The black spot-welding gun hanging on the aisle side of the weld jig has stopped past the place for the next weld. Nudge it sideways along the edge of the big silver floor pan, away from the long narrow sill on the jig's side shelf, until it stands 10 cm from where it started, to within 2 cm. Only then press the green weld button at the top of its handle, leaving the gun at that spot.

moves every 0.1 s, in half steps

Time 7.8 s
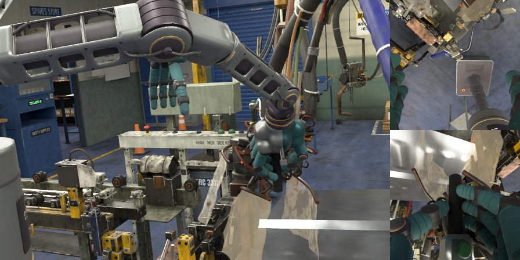C510 R559604615504577564400500506025t500474730i537515730m500527734r463527734e483490486 L477550647500600500536500407202t500620732i537383734m500383734r463383734e379411623

R497490453t500497500i500503500m500502500r500503500
R495484436t500497500i500504500m500503500r500503500
R495474422t500490500i500515502m500509500r500508499 L498494496
R494466424t500488501i500518503m500510500r500509500
R496458435i500517503r500507500
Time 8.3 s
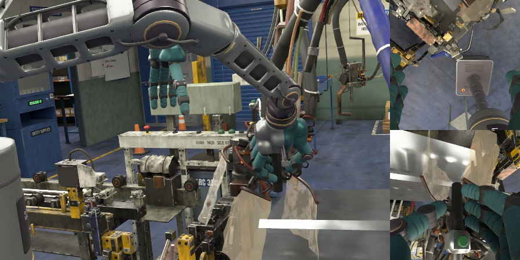C510 R559599599505576564400501507040t500465731i537528732m500534734r463536734e483483471 L477549647500600500536500407202t500620732i537383734m500383734r463383734e379411623

R500454453t500494501i500510502e495478476
R507456483t500497501m500502501 L497498500
R512464511i500502501
R511482525i500502501
R511492528t500499500
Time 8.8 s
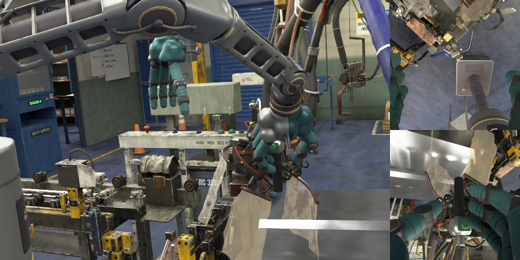C510 R561591596504577564400500507051t500459732i537538734m500539735r463539734e482478470 L477550647500600500536500407202t500620732i537383734m500383734r463383734e380411623

R509498524
R507496520 L497496498
R505494514
R503496510
hold
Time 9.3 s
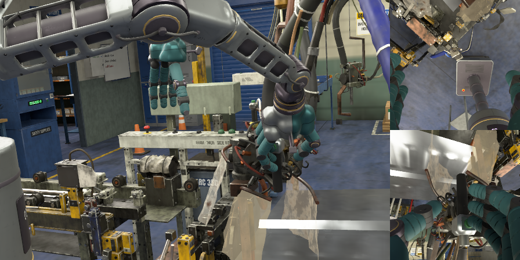C510 R563591600503577564400499506052t500459732i537539735m500539735r463540734e482481475 L477549646500600500536500407202t500620732i537383734m500383734r463383734e379411623

R500496507
hold
Rr500497501
R498494503
R491494488
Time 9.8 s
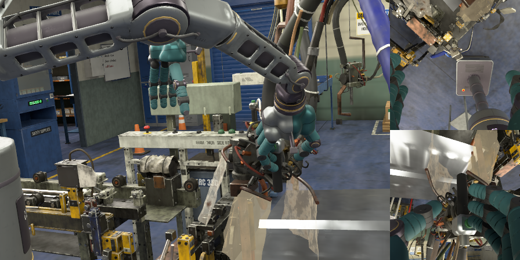C510 R563591600503576564400500505052t500459732i537539735m500539735r463540735e483482474 L477549646500600500536500407202t500620732i537383734m500383734r463383734e380411623

R485492469t500497500i500503500m500503500r500500501
R479486440t500491500i500509500m500508500r500507500
R478480419t500486500i500514500m500514500r500515499
R483470405t500483500i500517500m500517500r500519499
R489464407t500482500i500518500m500518500r500519499
